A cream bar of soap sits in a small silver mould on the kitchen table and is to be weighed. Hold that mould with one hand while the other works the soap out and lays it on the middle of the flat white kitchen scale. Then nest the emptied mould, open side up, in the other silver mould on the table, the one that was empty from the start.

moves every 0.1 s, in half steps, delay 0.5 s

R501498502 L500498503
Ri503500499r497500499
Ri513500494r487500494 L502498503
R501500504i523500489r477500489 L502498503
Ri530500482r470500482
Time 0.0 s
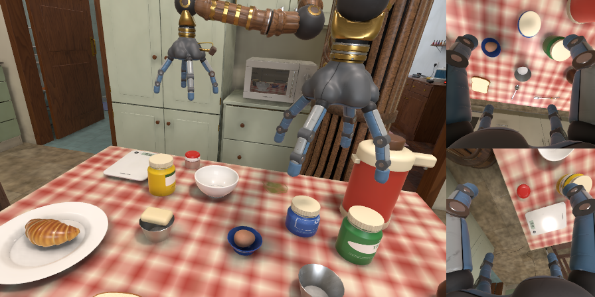C524 R469547488500600500403500474196t500390679i609500679m500609679r391500679e573484492 L556552368499600500573500569196t500610679i610500679m500390679r390500679e597504462

Ri521500487r479500487
Ri514500489r486500489
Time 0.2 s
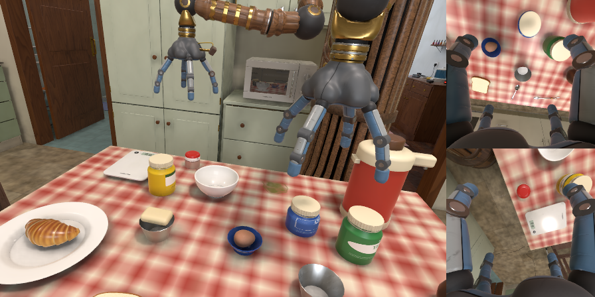C524 R469547488500600500403500474196t500390679i609500679m500609679r391500679e573484492 L556552368499600500573500569196t500610679i610500679m500390679r390500679e597504462

Ri506500495r494500495
hold
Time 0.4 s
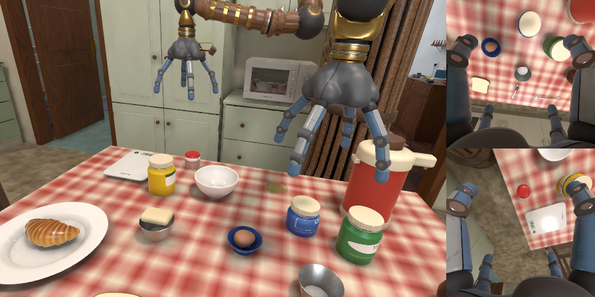C524 R469547488500600500403500474196t500390679i614500677m500609679r386500677e573484492 L556552368499600500573500569196t500610679i610500679m500390679r390500679e597504462

hold
R501498502
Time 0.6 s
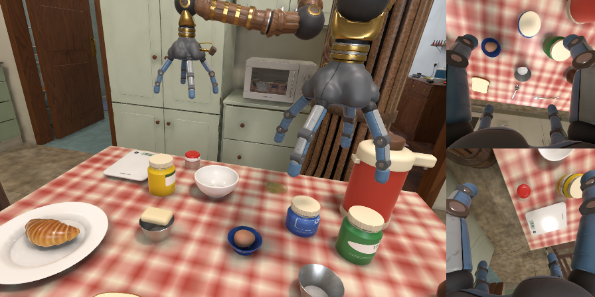C524 R469547488500600500403500474196t500390679i637500665m500609679r363500665e573484492 L556552368499600500573500569196t500610679i610500679m500390679r390500679e597504462

R499496498498498501500
R492492493497496502500
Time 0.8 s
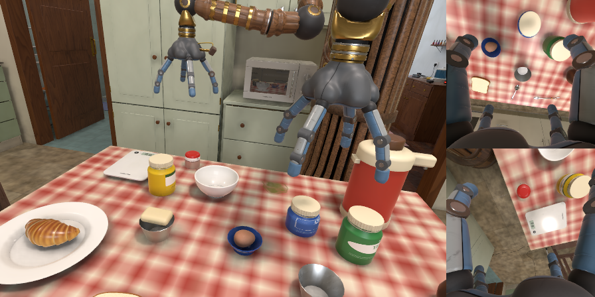C524 R469547488500600500403500474196t500390679i643500660m500609679r357500660e573484492 L556552368499600500573500569196t500610679i610500679m500390679r390500679e597504462

R486490485498492504500
R480486477498488507500
R475482471496486508500
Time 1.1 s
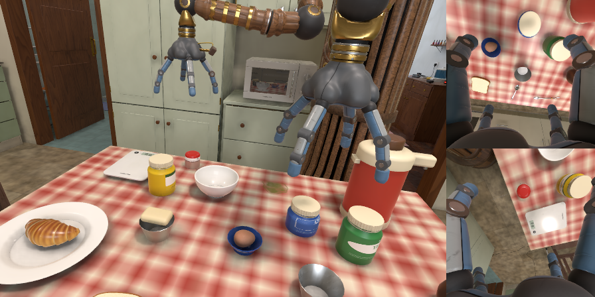C524 R469547488500600500403500474196t500390679i646500657m500609679r354500657e573484492 L556552368499600500573500569196t500610679i610500679m500390679r390500679e597504462

R473478465494484509500e481500502
R469474459494480512500e480500503
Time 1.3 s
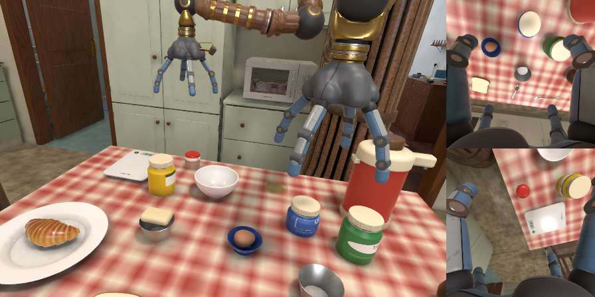C524 R469547487500600500403500474196t500390679i646500658m500609679r354500657e573484492 L556552368499600500573500569196t500610679i610500679m500390679r390500679e597504462

R467470453492478513500e478498501
R463466445494476515500e476496501
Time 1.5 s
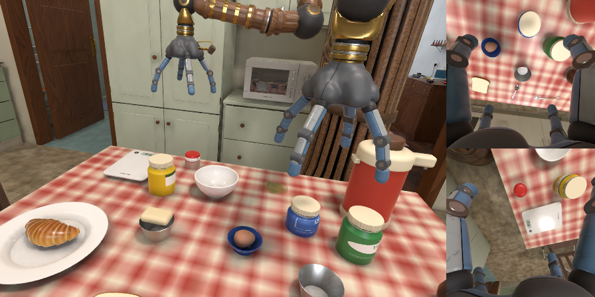C524 R467546485498600499405498470196t500390679i646500658m500609679r354500658e573484492 L556552368499600500573500569196t500610679i610500679m500390679r390500679e597504462

R461462439493472518500e476496501
R462458433493470518500e474496502
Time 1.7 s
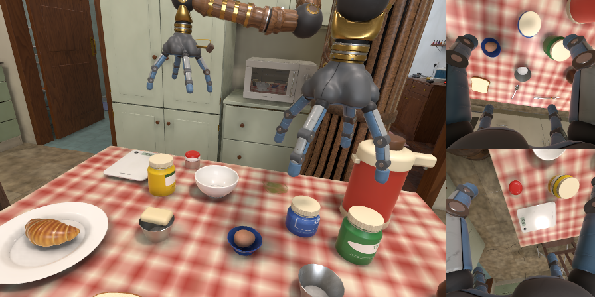C524 R464544481495600497407495465196t500390679i646500658m500609679r354500658e571483492 L556552368499600500573500569196t500610679i610500679m500390679r390500679e597504462

R466456428493468518500e471496502
R466454425493464520500e471496502
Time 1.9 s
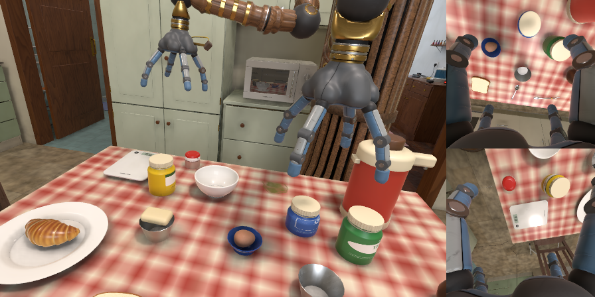C524 R460541476491599495410490457196t500390679i646500658m500609679r354500658e570484492 L556552368499600500573500569196t500610679i610500679m500390679r390500679e597504462

R468454421493462520500e472496503
R471454419494462522500e469496506
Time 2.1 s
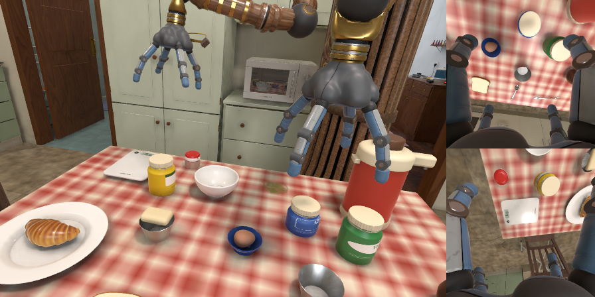C524 R455537469486599492415484449196t500390679i646500658m500609679r354500658e568483492 L556552368499600500573500569196t500610679i610500679m500390679r390500679e597504462

R477452417495460524500e469496506
R483454415495458524500e469496506
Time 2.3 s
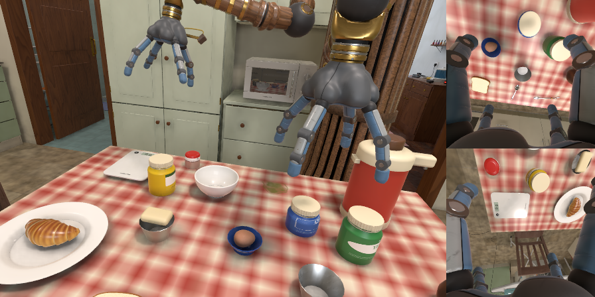C524 R451533461481598489423478440196t500390679i646500658m500609679r354500658e565483493 L556552368499600500573500569196t500610679i610500679m500390679r390500679e597504462

R487458414497458522500e468498507
R493462415500458523500e467498510
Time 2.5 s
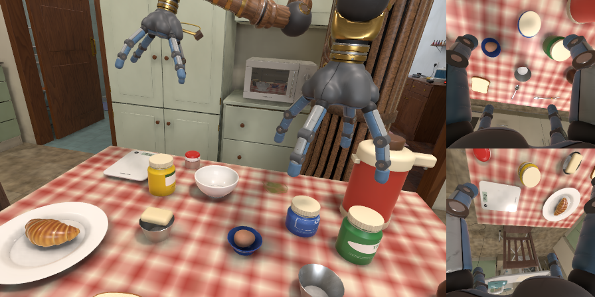C524 R447528453476596484434472430196t500390679i646500658m500609679r354500658e562483493 L556552368499600500573500569196t500610679i610500679m500390679r390500679e597504462

R500468417501456524500e468498511
R507474420501456524500e470498510
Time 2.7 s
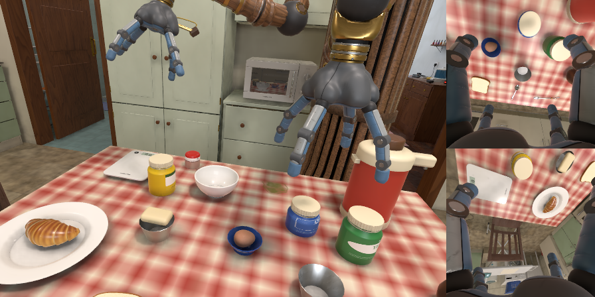C524 R443523443472594480447467422196t500390679i646500658m500609679r354500658e559482493 L556552368499600500573500569196t500610679i610500679m500390679r390500679e597504462

R512482423501456522500e468498511
R516488428504456522500e468498511
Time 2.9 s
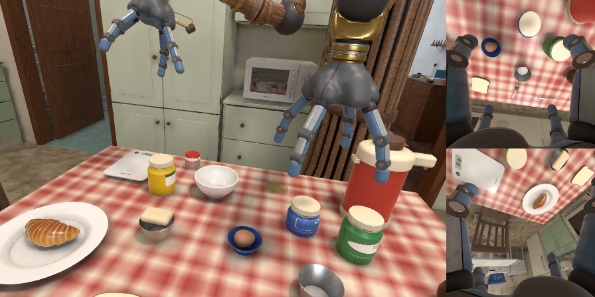C524 R441518433468591475463463415196t500390679i646500658m500609679r354500658e556482494 L556552368499600500573500569196t500610679i610500679m500390679r390500679e597504462

R519496433506456521500e470498513
R526506438506456521500e470500513
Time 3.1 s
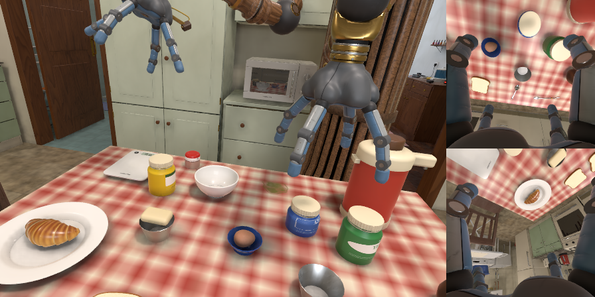C524 R440515426465589472476462411196t500390679i646500658m500609679r354500658e553481495 L556552368499600500573500569196t500610679i610500679m500390679r390500679e597505462

R528514444506458518500e471500515
R530522450508460517500e471498515
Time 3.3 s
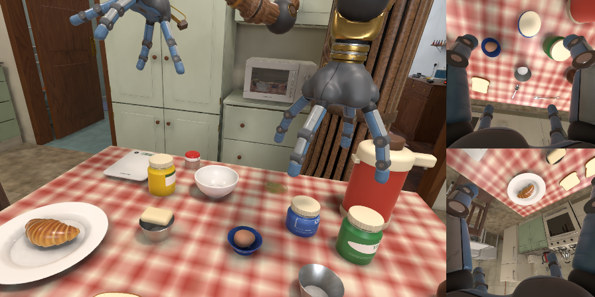C524 R440512417463587467494463407196t500390679i646500658m500609679r354500658e550481496 L556552368499600500573500569196t500610679i610500679m500390679r390500679e597504462

R530528457508460517500e471498515
R531536464508462517500e474500515
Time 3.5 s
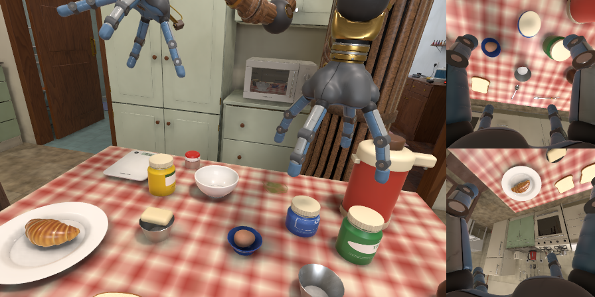C524 R442511406461584463517467407196t500390679i646500658m500609679r354500658e547481497 L556552368499600500573500569196t500610679i610500679m500390679r390500679e597504462

R528542471509464516500e474500515
R529546478511464514500e475498514
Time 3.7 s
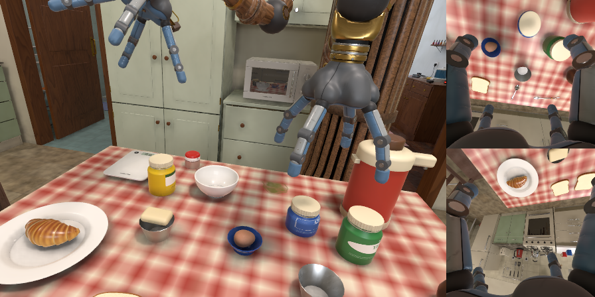C524 R445512399462583460534472410196t500390679i646500658m500609679r354500658e544481499 L556552368499600500573500569196t500610679i610500679m500390679r390500679e597504462

R528550487510466513500e477498513
R527554492510470510500e478498514
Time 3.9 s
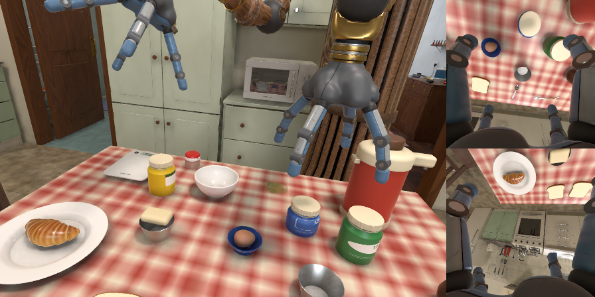C524 R447514394462582458545477414196t500390679i646500658m500609679r354500658e542481500 L556552368499600500573500569196t500610679i610500679m500390679r390500679e597505462

R523556497510472510500e478498511
R521556501509474508500e481498512
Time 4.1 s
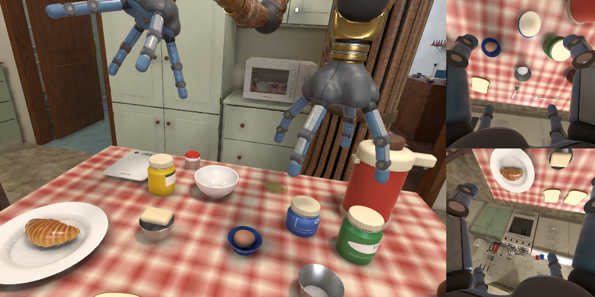C524 R451519389463582456561485422196t500390679i646500658m500609679r354500658e539482502 L556552368499600500573500569196t500610679i610500679m500390679r390500679e597504462

R520554507509476508500e481498512
R517552512510478507500e483496511
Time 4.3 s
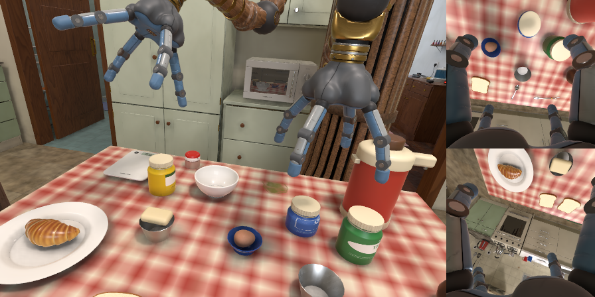C524 R453523387465582455569491428196t500390679i646500658m500609679r354500658e537482504 L556552368499600500573500569196t500610679i610500679m500390679r390500679e597505462

R515550514509480506500e485496506
R512546513508482504500e488494507
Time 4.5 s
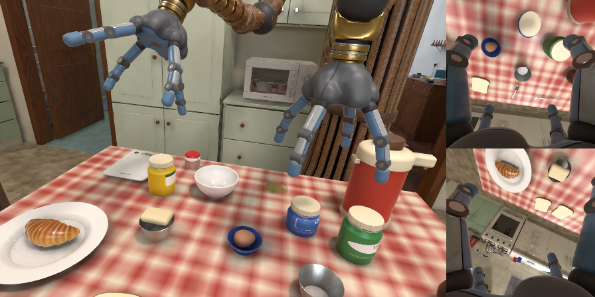C524 R456531385467583455579498439196t500390679i646500658m500609679r354500658e535482506 L556552368499600500573500569196t500610679i610500679m500390679r390500679e597504462

R509542516505484504500e486496505
R509536516505486504500e488494504
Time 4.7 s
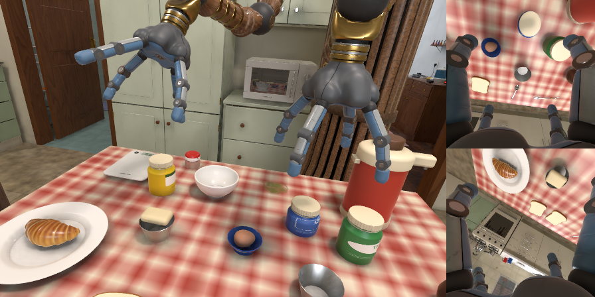C524 R459537385468583455584504446196t500390679i646500658m500609679r354500658e534483507 L556552368499600500573500569196t500610679i610500679m500390679r390500679e597504462

R508530517505488504500e488494501
R506524515505492504500e490494500
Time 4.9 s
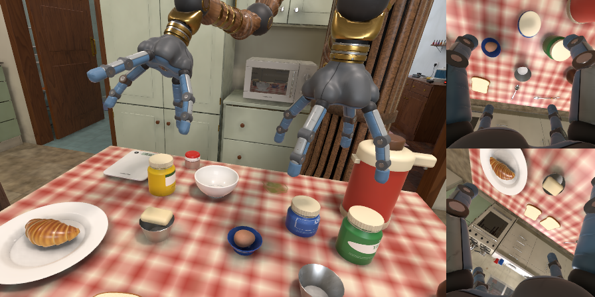C524 R460543386469584456588508454196t500390679i646500658m500609679r354500658e532483509 L556552368499600500573500569196t500610679i610500679m500390679r390500679e597504462

R505520514504494502500
R503514510503494500500
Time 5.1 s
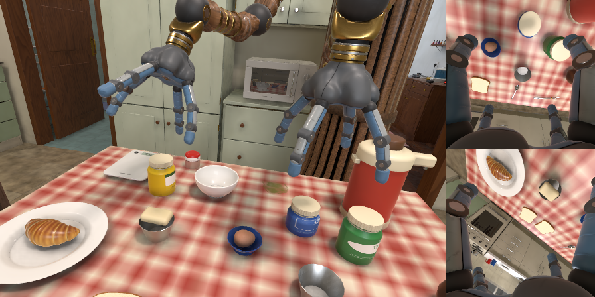C524 R461549387470585457591511460196t500390679i646500658m500609679r354500658e531484510 L556552368499600500573500569196t500610679i610500679m500390679r390500679e597504462

R502508506
hold
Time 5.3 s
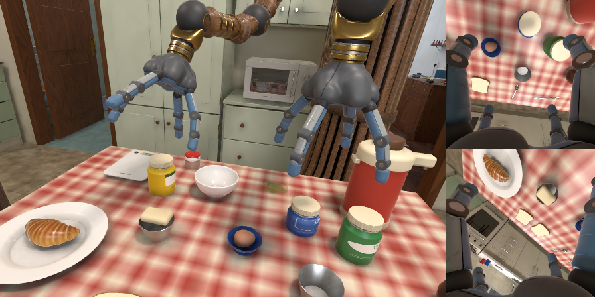C524 R462553388471586457593513465196t500390679i646500658m500609679r354500658e530484512 L556552368499600500573500569196t500610679i610500679m500390679r390500679e597504462

R502498503500500500500
hold
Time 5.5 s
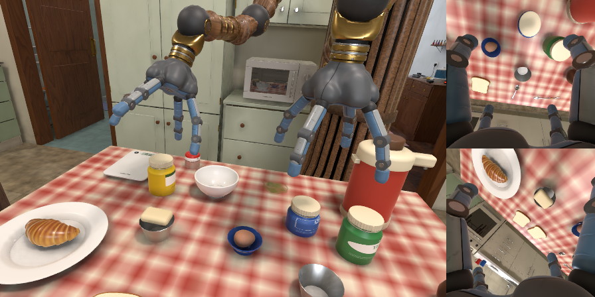C524 R463556390471586458593515468196t500390679i646500658m500609679r354500658e530484513 L556552368499600500573500569196t500610679i610500679m500390679r390500679e597504462

hold
hold
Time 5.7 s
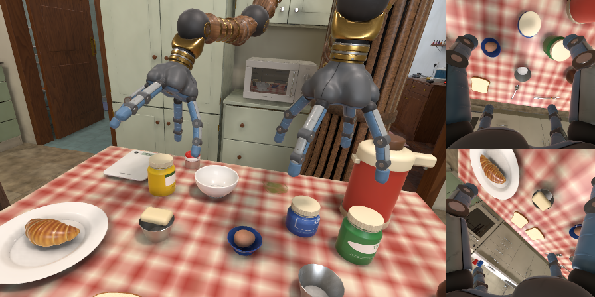C524 R463557390472587458594516470196t500390679i646500658m500609679r354500658e530484513 L556552368499600500573500569196t500610679i610500679m500390679r390500679e597504462

hold
R501496504
R502494506
hold
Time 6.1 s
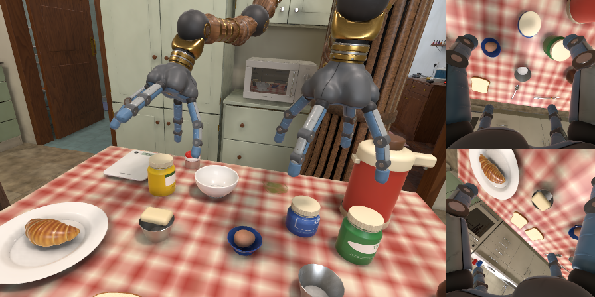C524 R463558390472587458594516470196t500390679i646500658m500609679r354500658e530484513 L556552368499600500573500569196t500610679i610500679m500390679r390500679e597504462

R502496506
hold
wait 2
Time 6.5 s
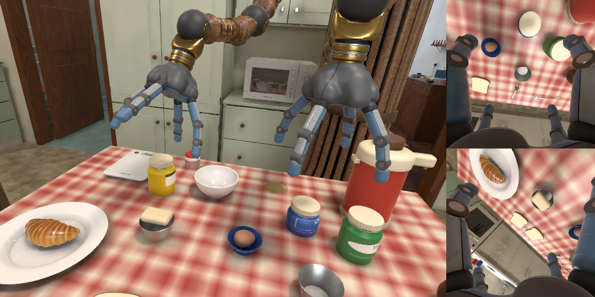C524 R463558390472587458594516470196t500390679i646500658m500609679r354500658e530484513 L556552368499600500573500569196t500610679i610500679m500390679r390500679e597504462

hold
hold
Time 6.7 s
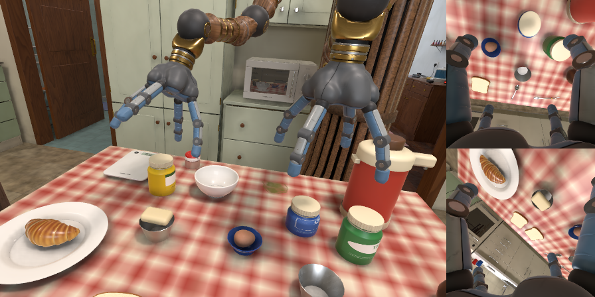C524 R463557391472587458594516470196t500390679i646500658m500609679r354500658e530485513 L556552368499600500573500569196t500610679i610500679m500390679r390500679e597504462

Re494498495 Le492502496
L501496504
Re494506495 Le489508496
Re495508494 Le488510494
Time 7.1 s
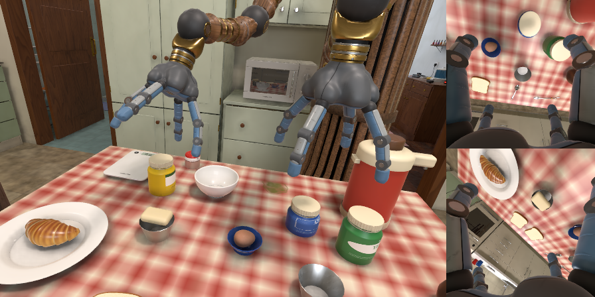C524 R463557391472587458594516470196t500390679i646500658m500609679r354500658e530485514 L556552368499600500573500569196t500610679i610500679m500390679r390500679e597504462

Re495512494 Le488512494
Re495510494 Le486510495
Re494512495 Le485512494
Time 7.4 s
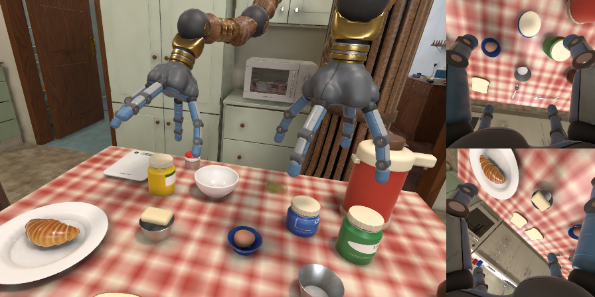C524 R464557391472587458594516470196t500390679i646500658m500609679r354500658e529485514 L556552368499600500573500569196t500610679i610500679m500390679r390500679e597505462

Re494514495 Le485514494
R500496503e494516495 Le485516494
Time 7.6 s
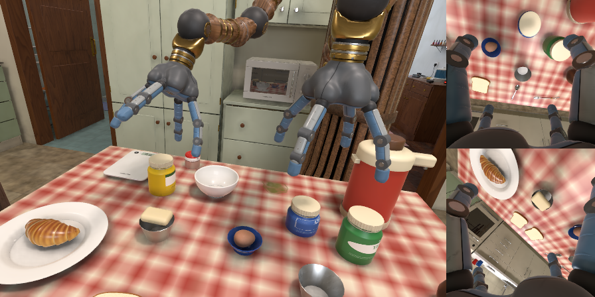C524 R463557391472587458594516470196t500390679i646500658m500609679r354500658e529486514 L556552368499600500573500569196t500610679i610500679m500390679r390500679e596506462

Re494518495 L501496502e484516492
Re494520495 Le484518492
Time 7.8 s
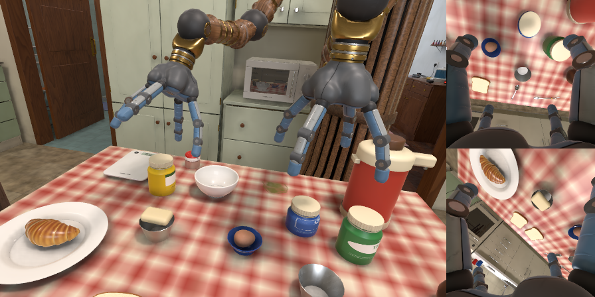C524 R464557391472587458594516470196t500390679i646500658m500609679r354500658e529489514 L556552368499600500573500569196t500610679i610500679m500390679r390500679e596507462

Re494522495 Le484520492
Re492524493 Le481522492
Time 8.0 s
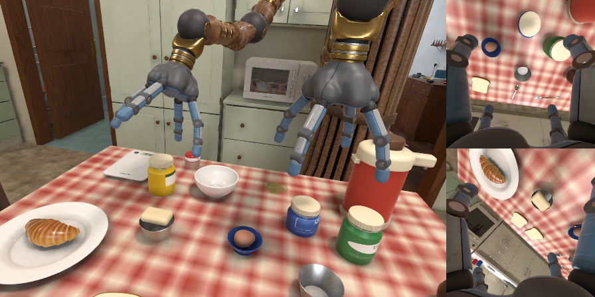C524 R464557391472587458594516470196t500390679i646500658m500609679r354500658e529491515 L556552368499600500573500569196t500610679i610500679m500390679r390500679e595509461

Re492524493 L500496503e468514497
Re492524493 Le450504508
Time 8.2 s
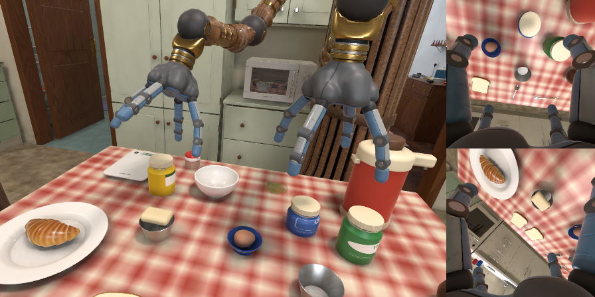C524 R463557391472587458594516470196t500390679i646500658m500609679r354500658e529493515 L556552368499600500573500569196t500610679i610500679m500390679r390500679e594511461

Re490526493 Le441498512
Re490528493 Le443500511
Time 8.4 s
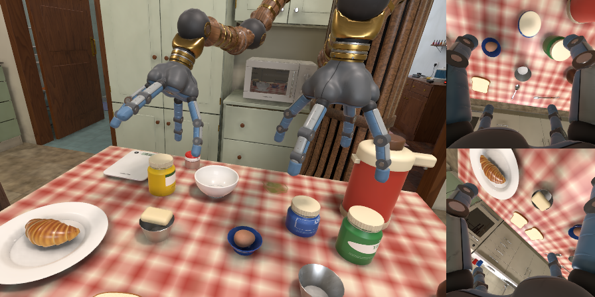C524 R463557391472587458594516470196t500390679i646500658m500609679r354500658e528496515 L556552368499600500573500569196t500610679i610500679m500390679r390500679e593514461

Re491528492 Le448500507
Re491528492 Le449500506
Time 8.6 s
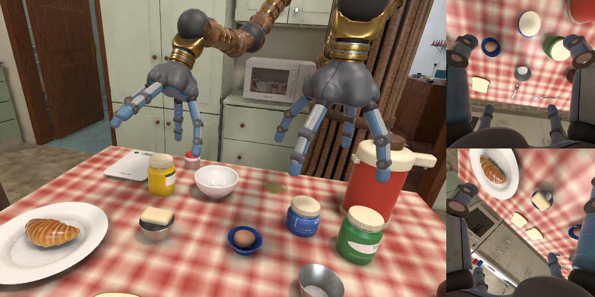C524 R463557391472587458594516470196t500390679i646500658m500609679r354500658e528500515 L557552368499600500573500569196t500610679i610500679m500390679r390500679e591516460

Re490528490 Le451500505
Re490528490 Le454500502
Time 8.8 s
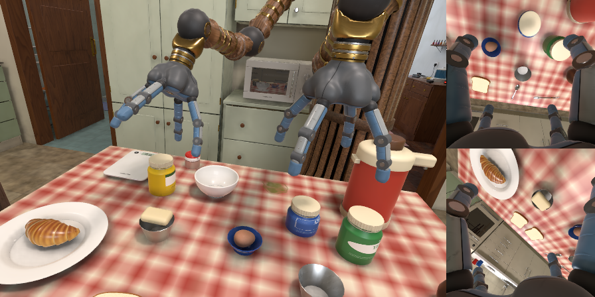C524 R463557391472587458594516470196t500390679i646500658m500609679r354500658e527503515 L556552368499600500573501569196t500610679i610500679m500390679r390500679e587517461

Re490526490 Le456500501
Re490526490 Le458498501
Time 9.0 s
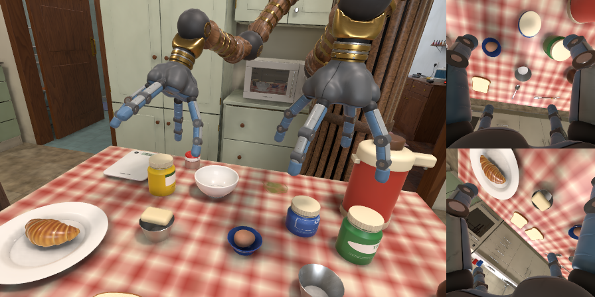C524 R463557391472587458594516470196t500390679i646500658m500609679r354500658e527507515 L556552368499600500573501569196t500610679i610500679m500390679r390500679e581518463

Re490524490 Le462498499
Re490524490 Le464498499
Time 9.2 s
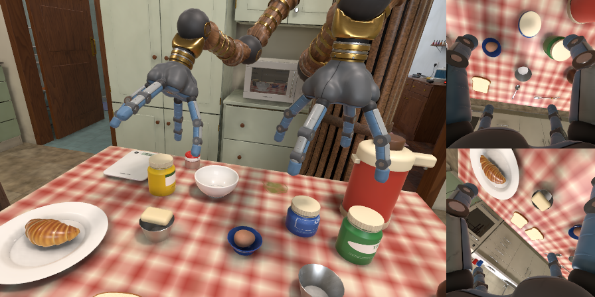C524 R463557391472587458594516470196t500390679i646500658m500609679r354500658e526511515 L556552368499600500573501569196t500610679i610500679m500390679r390500679e576518464

Re490524490 Le466500498
R502498503e489524488 Le469502496
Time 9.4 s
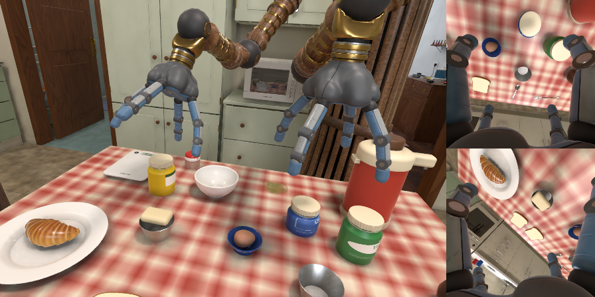C524 R463557391472587458594516470196t500390679i646500658m500609679r354500658e525515514 L556552368499600500573501569196t500610679i610500679m500390679r390500679e571518464

Re489524488 Le472504496
Re489522488 Le472502496
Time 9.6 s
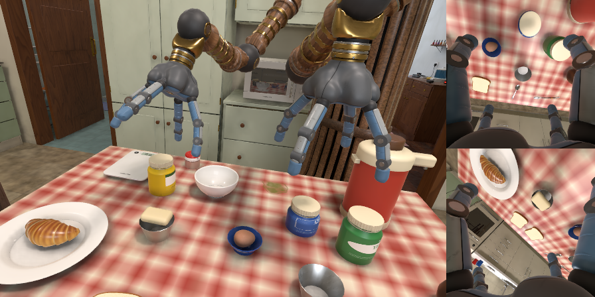C524 R463557391472587458594516470196t500390679i646500658m500609679r354500658e525518514 L556552368499600500573501569196t500610679i610500679m500390679r390500679e567518465

Re489522488 Le475502497
Re489522488 Le476502495
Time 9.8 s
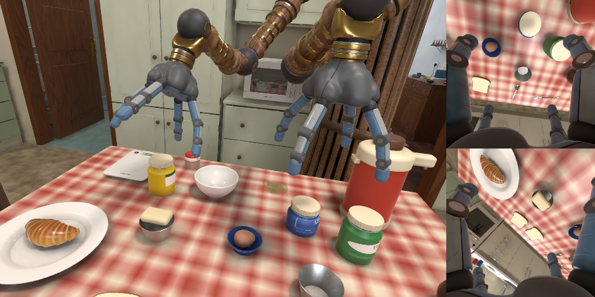C524 R463557391472586458594516470196t500390679i646500658m500609679r354500658e524522513 L556552368499600500573501569196t500610679i610500679m500390679r390500679e563518465

Re489522488 Le476502495
Re490520487 Le478504494
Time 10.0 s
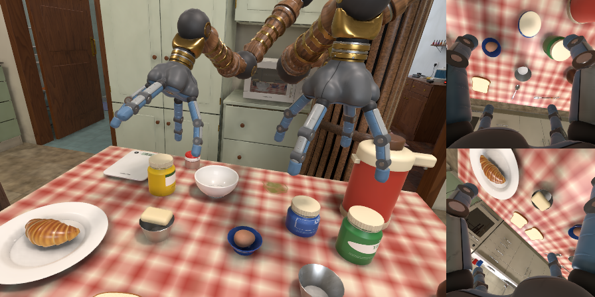C524 R463557391472587458594516470196t500390679i646500658m500609679r354500658e523525513 L556552368499600500573501569196t500610679i610500679m500390679r390500679e559519465

Re490520487 Le481504495
Re490520487 Le481504495
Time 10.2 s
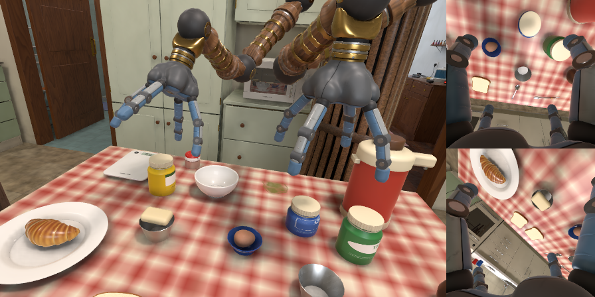C524 R463557391472587458594516470196t500390679i646500658m500609679r354500658e522528512 L556552368499600500573500569196t500610679i610500679m500390679r390500679e557519465

Re489520488 Le481504495
Re489520488 Le481504495
